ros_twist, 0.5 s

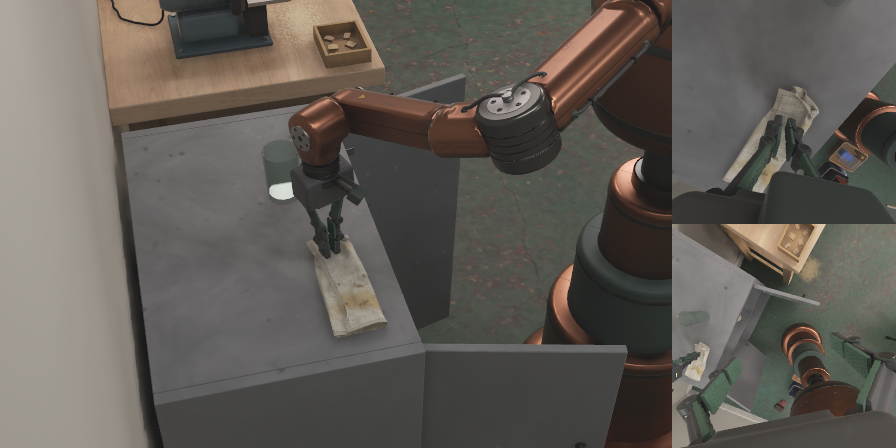R 502 94 1326, 0 0 -100, 0 -100 0, 138. L 430 605 941, -2 -5 -100, -46 -89 5, 8. Camera -309 1710 2177, 41 -62 -67, -85 -53 -3

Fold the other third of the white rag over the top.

right_twist: {linear: {x: 0.000, y: 0.000, z: 0.000}, angular: {x: 0.00, y: 0.00, z: 0.00}}
right_gripper: {position: 0.138}
left_twist: {linear: {x: 0.001, y: 0.000, z: -0.012}, angular: {x: 0.00, y: 0.00, z: -0.01}}
left_gripper: {position: 0.009}
